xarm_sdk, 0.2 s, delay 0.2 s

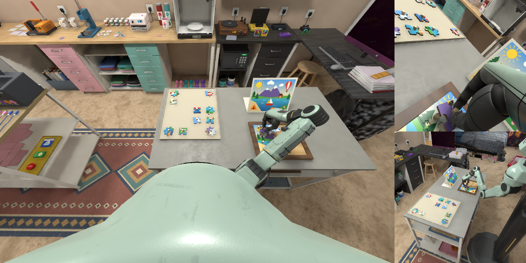R 542 -416 81, 0 0 -100, 93 36 0, 0, tips 20 41 148, 23 65 150, 8 54 76, -14 52 67. Base. Head 0 57. Camera 99 -18 723, 54 1 -84, 0 -100 -1
arm.set_servo_cartesian([541.9, -416.4, 80.6, -179.9, 0.1, 111.3])
arm.set_gripper_position(0)
arm.move_thumb(19.6, 40.6, 148.0)
arm.move_index(22.8, 65.3, 150.2)
arm.move_middle(8.1, 54.1, 75.9)
arm.move_ring(-13.8, 51.5, 67.3)
base.move(0.0, 0.0, 0.0)
head.move(0.0, 57.3)

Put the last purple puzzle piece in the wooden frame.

arm.set_servo_cartesian([526.2, -486.3, 75.3, -179.4, 0.2, 122.4])
arm.move_thumb(21.5, 52.1, 144.5)
arm.move_index(24.3, 53.8, 145.5)
arm.move_middle(8.1, 54.2, 75.8)
arm.move_ring(-13.7, 51.1, 67.5)
base.move(-0.1, 0.0, 0.0)
